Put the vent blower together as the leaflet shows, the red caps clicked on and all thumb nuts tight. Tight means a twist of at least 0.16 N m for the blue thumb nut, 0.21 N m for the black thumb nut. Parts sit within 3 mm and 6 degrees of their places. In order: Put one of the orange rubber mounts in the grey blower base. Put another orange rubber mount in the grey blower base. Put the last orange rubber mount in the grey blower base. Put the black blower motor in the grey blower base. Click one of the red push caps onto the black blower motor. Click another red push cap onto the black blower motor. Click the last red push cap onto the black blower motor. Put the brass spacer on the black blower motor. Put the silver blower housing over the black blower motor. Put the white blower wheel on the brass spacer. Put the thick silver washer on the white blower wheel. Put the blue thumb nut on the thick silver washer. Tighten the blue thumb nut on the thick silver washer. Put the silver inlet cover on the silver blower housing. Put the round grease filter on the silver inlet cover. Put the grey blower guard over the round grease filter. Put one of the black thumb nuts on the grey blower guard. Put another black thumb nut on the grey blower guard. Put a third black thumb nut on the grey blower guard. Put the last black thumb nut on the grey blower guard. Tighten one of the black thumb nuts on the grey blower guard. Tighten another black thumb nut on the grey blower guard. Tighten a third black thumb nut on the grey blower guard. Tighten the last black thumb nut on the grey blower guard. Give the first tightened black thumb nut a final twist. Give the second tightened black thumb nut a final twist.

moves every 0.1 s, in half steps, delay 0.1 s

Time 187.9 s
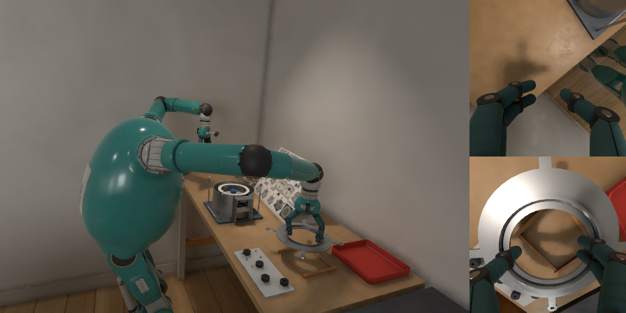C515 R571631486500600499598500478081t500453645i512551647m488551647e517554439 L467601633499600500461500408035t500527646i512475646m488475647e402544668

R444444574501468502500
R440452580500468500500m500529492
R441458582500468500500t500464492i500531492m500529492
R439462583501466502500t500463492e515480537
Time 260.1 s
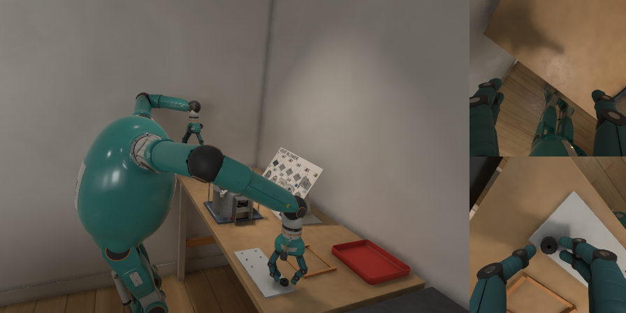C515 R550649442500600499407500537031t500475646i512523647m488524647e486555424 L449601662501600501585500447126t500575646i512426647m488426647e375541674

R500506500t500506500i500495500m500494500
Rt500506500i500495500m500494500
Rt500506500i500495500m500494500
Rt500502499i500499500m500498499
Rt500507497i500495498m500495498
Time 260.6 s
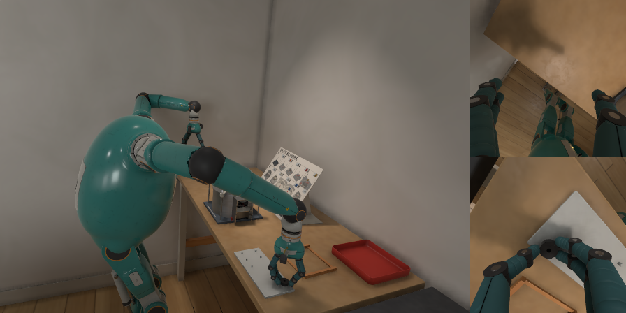C515 R550650442500600499407500537020t500481647i512518647m488518648e487555424 L449601662501600501585500447126t500575646i512426647m488426647e375541674

Rt500513494i500491496m500490496
Rt500517493i500488495m500487495
hold
Ri500489496
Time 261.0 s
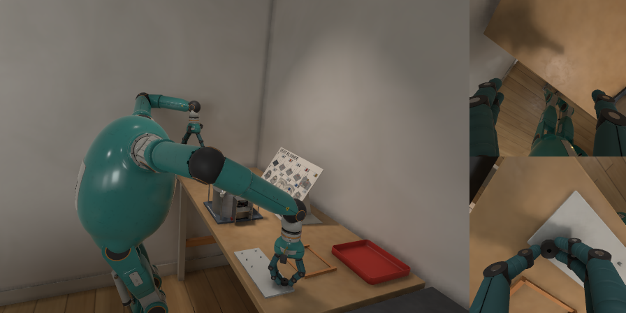C515 R550650442500600499407500537018t500482645i512518646m488518647e487555424 L449601662501600501585500447126t500575646i512426647m488426647e375541674

hold
hold
R498482501 L514500488498482501500t500492500i500509500m500509500
R495466507500496500500 L532498475498460501500t500488500i500512500m500512500
R486458525500482500500 L551498460500442500500t500489499i500511499m500511499
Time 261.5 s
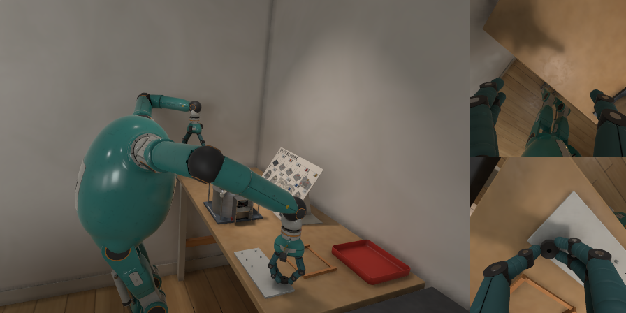C515 R549646443500600499407501536018t500482645i512518646m488518647e485553424 L452601659500600500592500460116t500568646i512434647m488434647e380542675

R475458547498468501500 L566498450500430500500t500492499i500510499m500510499
R463452568498458501500 L575498441499424498500t500494500i500511500m500511500
R454450585500454500500 L580498436499422498500t500494500i500512500m500512500
R447452593500452500500 L583498435497420499500t500494500i500513500m500512500e608502492
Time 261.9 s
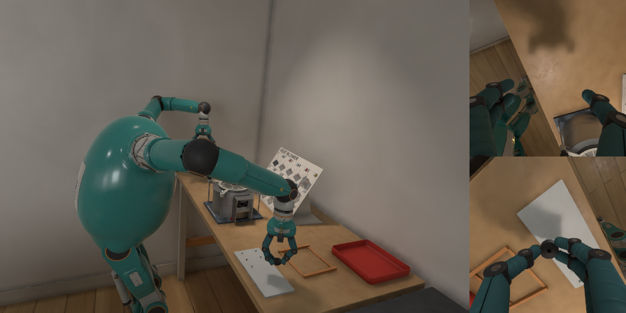C515 R543637454500600499401500512018t500482645i512518646m488518647e483550423 L466601649501600501600499507096t500559646i512446646m488446647e394544677

R446456595499452503500 L584500432498420501500t500493500i500512500m500512500
R447458597499452503500 L584500432500420500500t500492500i500512500m500512500
R447460597501454502500 L585504434499422498500t500492500i500512500m500512500
R446460595501454502500 L587502433499422498500t500491500i500512500m500512500
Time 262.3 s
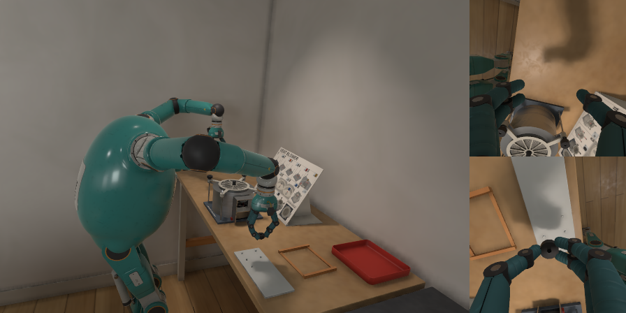C515 R531627476500600498403500475018t500482645i512518646m488518647e483547424 L485601634500600501578499562073t500550646i512460646m488460647e419545674

R444462596501454502500 L584504432499422498500t500491500i500512500m500512500
R444464596501454502500 L584504432499422498500t500491500i500506500m500506500e590492443
R442466597501454502500e553510542 L583506435499420498500t500489500i500505500m500505500
R442466597499454503500e561508554 L580510436499420498500t500488500i500504500m500504500
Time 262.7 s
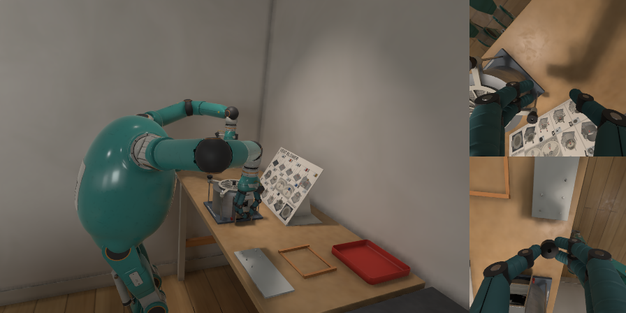C515 R518618500500600499420500440018t500482645i512518646m488518647e493550431 L506602617500600501522499598049t500538646i512472647m488472647e445544659

R442468597499454503500 L574514439499424498500t500488500
R442470597501452502500 L567514447499430498500t500494499i500506499m500507499
R442474597501450502500 L552522457499436498500t500497500i500501500m500501500
R443474595501452502500 L534524474499456498500t500498500
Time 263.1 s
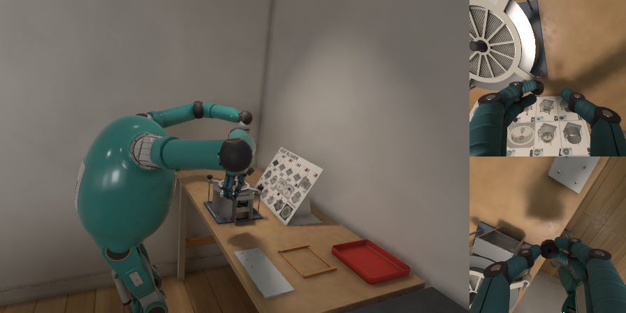C515 R505611522500600498447498415018t500482645i512518646m488518647e508553448 L521605606500600501469499595033t500527645i512477646m488477646e458546646

R446478591500452500500e553500603 L518524486499476498500
R454488577500456500500 L507516496
R462498562501462502500
R475508540501474502500
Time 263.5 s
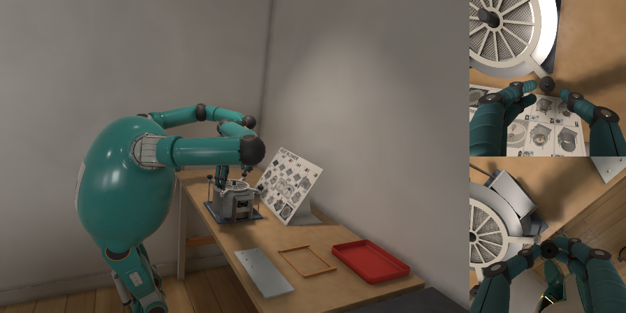C515 R496608538500600498475498403018t500482645i512518646m488518647e516553465 L523609604500600501459500591033t500526646i512476646m488476647e460548644

R486516521501484502500
R495512507
R499506503
hold
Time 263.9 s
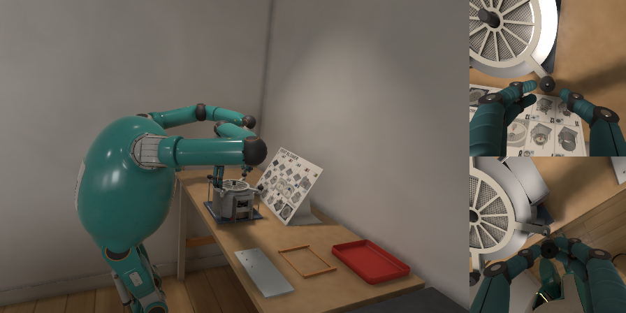C515 R493611542500600498485498401018t500482645i512518646m488518647e518555472 L523609604501600501459500591033t500526646i512476646m488476647e460548644

R500500500
L498502501500498500500
R510502502 L496514500500492500500
R520506503 L493526499500486500500
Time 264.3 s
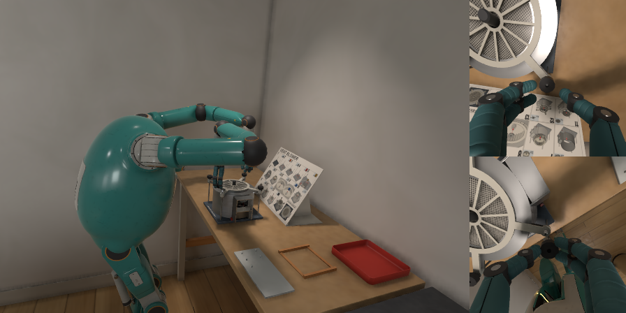C515 R494611542499600499485498401018t500482645i512518646m488518647e518556472 L523610604501600501457500590033t500526646i512476646m488476647e460548644

R521512502 L496528500
R517514502 L498524501t500495500i500504500m500504500
R508512503501500497500 L500514500i500505500m500505500
R501512502 Lt500495500m500505500
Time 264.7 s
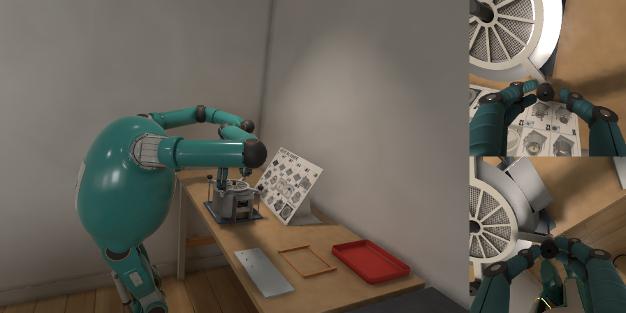C515 R498613543500600499485499401018t500482645i512518646m488518647e518557472 L522615604501600501453500588027t500522646i512479646m488478647e460550645

R500516500 L500500500t500495500i500505500m500505500
R500522500 Lt500495500i500505500m500501500
Lt500495500i500505500
R501504502 Lt500494498i500504499m500506498
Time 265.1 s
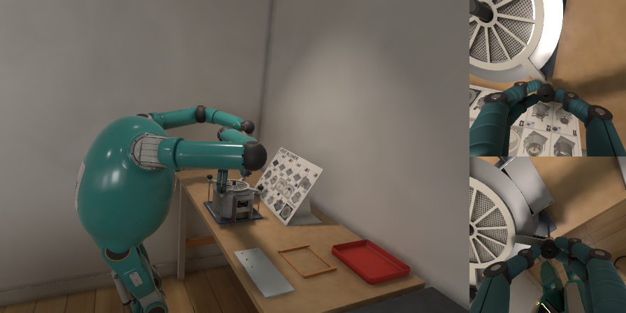C515 R497616542500600499485499401018t500483645i512518646m488518646e519559472 L522615604501600501453500588021t500519646i512482647m488480647e460550645

Lt500485493i500512495m500515495
Lt500476487i500519491m500522491
R501502502500508500500t500517493i500486495m500484494 L500500500500508500500t500474486i500521490m500523490
R501502502500546500500t500525488i500480492m500478491 L503500501500546500500i500521491m500523491
R503502501501588502500t500526487i500479491e497492499 L503500501500588500500
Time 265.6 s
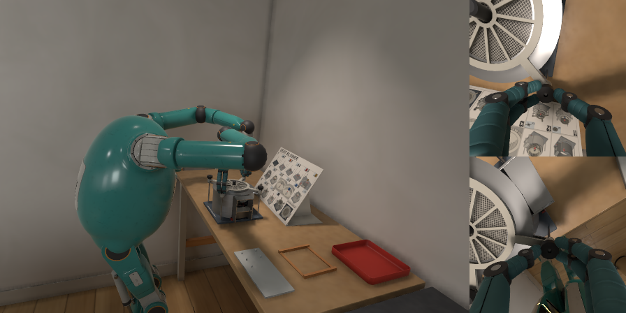C515 R497617543500600498483499401018t500483645i512518646m488518646e519559472 L522615604501600501455500589017t500516645i512483646m488481646e460551645

R503502501501606502500m500477490 L503500501502608499500
R503502501500610500500 L504500500503612501500
R502502499500612500500 L504500498503614501500
R502502499502612499500 L503500496502614499500
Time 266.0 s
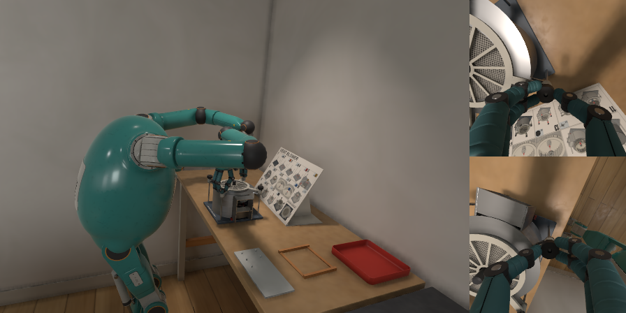C515 R498617542500600498416499446017t500484645i512518646m488518646e518558471 L523615604500600501538499593017t500517645i512484646m488482646e461553645

R502502499502610499500e497490495 L503500496500612500500
R502502499500612500500 L503500496500612500500
R502502499500612500500 L500500496502614499500
R501502497500612500500 L500500496502614499500
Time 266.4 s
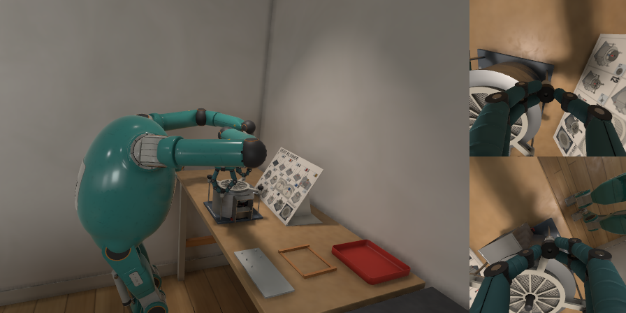C515 R498617542500600499403500525017t500483645i512518646m488517646e518556470 L523615604501600500594499533017t500517645i512484646m488482646e461555645

R501502497502612499500e498490496 L499500494502614499500
R499502498502612499500 L499500494502614499500
R499502498500612500500 L497500495503614501500
R499502498501612502500 L497500495501612502500
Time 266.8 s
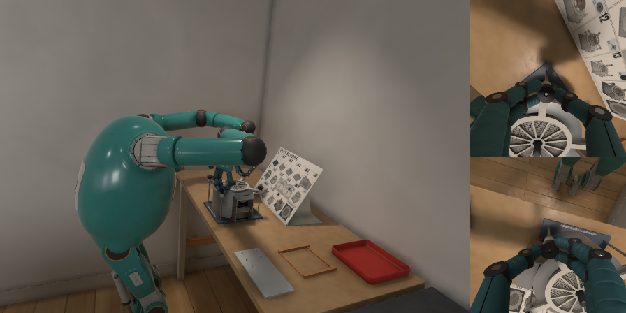C515 R498617541501600499454501589017t500483645i512517646m488517646e518554470 L523615604501600501586500450017t500517645i512484646m488482646e461556645

R500502500501612502500e498490501 L495500496500612500500
R498502501500610500500 L494500496500614500500
R498502501500610500500 L495500498500614500500
R498502501500612500500 L495500498503612501500
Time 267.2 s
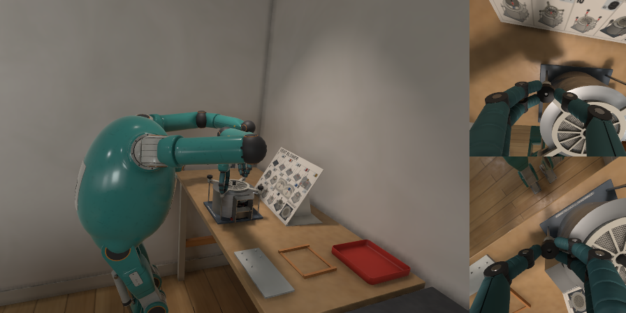C515 R497617541500600499534501594017t500483645i512517646m488517646e518553470 L523615603501600501519500402017t500517645i512484646m488482646e461558645

R498502501500612500500 L493500499503612501500
R498502501500612500500e497490504 L494500501500612500500e496498502
R499502503500612500500 L494500501500614500500
R499504503500610500500 L495500503503612501500
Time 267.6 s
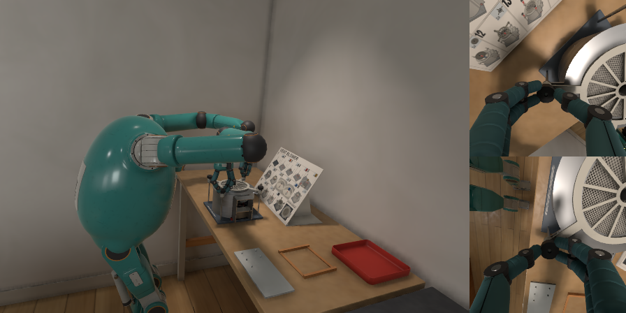C515 R497617542501600499588500547017t500483645i512517646m488517646e517552471 L523615603501600501447501415017t500517645i512484646m488482646e461558645

R499502503500610500500 L496500505503612501500
R499502503500610500500e500490504 L497500504501614502500
R499504503500612500500 L497500504501614502500
R501502502500604500500t500519491i500484494m500483493 L498500505500606500500t500480491i500515494m500517494
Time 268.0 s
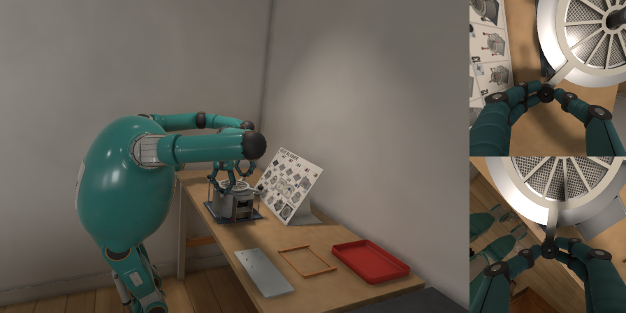C515 R497617542501600498594499467017t500483645i512517646m488517646e517550472 L522615603501600501401501484017t500517645i512484646m488482647e461559645

R501502502501564502500t500507497i500494498m500494498 L499500503500566500500t500493497i500505498m500506498
R498504501500522500500t500499500i500501500m500501500 L499500503t500501500i500499500m500499500
R498502501500504500500t500498500i500502500m500502500 Lt500502500i500498500m500498500
Rt500497500i500503500m500503500 L501500502500500500500t500503500i500498500m500497500
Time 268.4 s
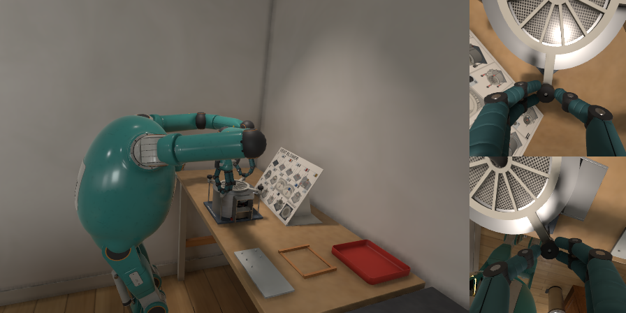C515 R497617542501600498567498425020t500482645i512519646m488519646e517549472 L522615603501600500406500534021t500518645i512481646m488480647e461559646

Rt500496500i500504500m500503500 Lt500504500i500497500m500497500
Rt500494500i500506500m500505500 L500500500t500506500i500495500m500496500
Li500495500
Ri500501500m500502500 Li500497500
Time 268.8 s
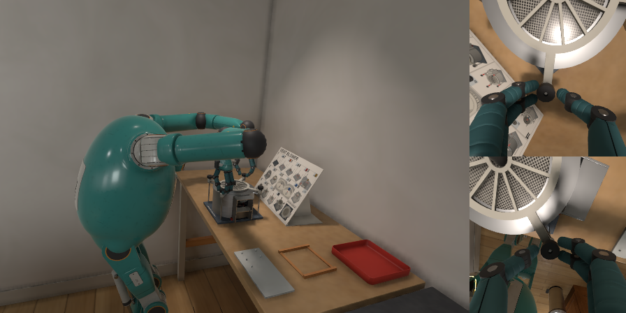C515 R497617542500600498567499426028t500478645i512523646m488523647e517549472 L522615604501600500406500534028t500523645i512478647m488477647e461559646

hold
hold
hold
R500500500500452500500 L499500498500452500500
R501498497500404500500 L499500498500402500500
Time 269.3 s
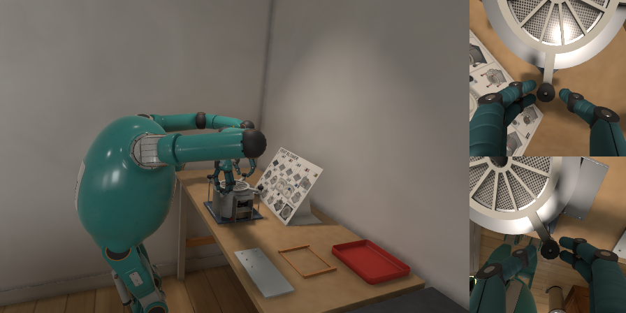C515 R497617542500600498577499436033t500475645i512524646m488525647e517550472 L522615604501600501402501520033t500525645i512475647m488475647e461559646

R501498497500386500500e500502496 L501500497498386501500
R501498497500384500500 L501500497498386501500
R501498497500384500500 L502502499500386500500
R501498497500384500500 L502500499499384498500
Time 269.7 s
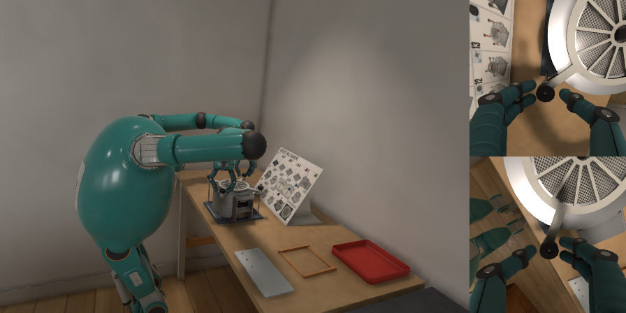C515 R497617542500600499600500507033t500475645i512524646m488525647e517550471 L522615603500600501415501447033t500525645i512475647m488475647e461559645

R501498497500386500500 L502500499497384499500e499490498
R502500499500386500500 L502500499498384501500
R502500499500384500500e500504500 L503500501500384500500
R502502499498384501500 L502504499498384501500
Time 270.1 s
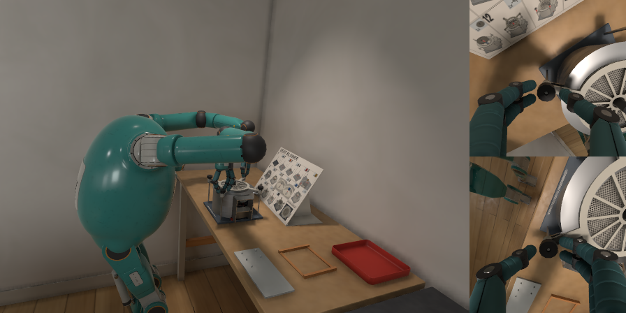C515 R497616541500600499550501587033t500475645i512524646m488525647e517553470 L523615603501600501498501400033t500525645i512475647m488475647e461557645

R504500498500384500500 L503500501498384501500
R503500501500384500500 L503498501500384500500
R503500501499386498500e501504502 L503500501500386500500
R503500501499384498500 L501500502499384498500
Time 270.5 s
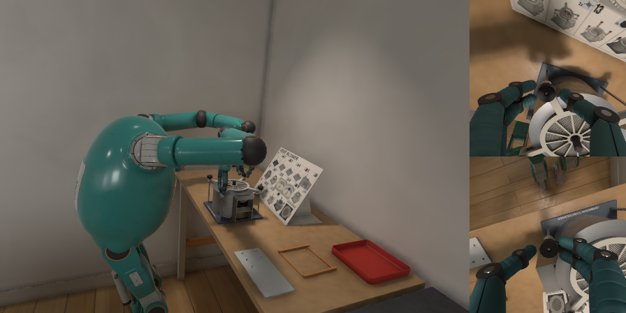C515 R498616541500600499465501594033t500475645i512524646m488525647e518554470 L523615603500600501575500434033t500525645i512475647m488475647e461557644

R501500502500384500500 L501500502499384498500
R501502502500384500500 L499502503498384501500
R503500501500384500500e501504502 L501500502498384501500
R501500502500384500500 L500500504500384500500
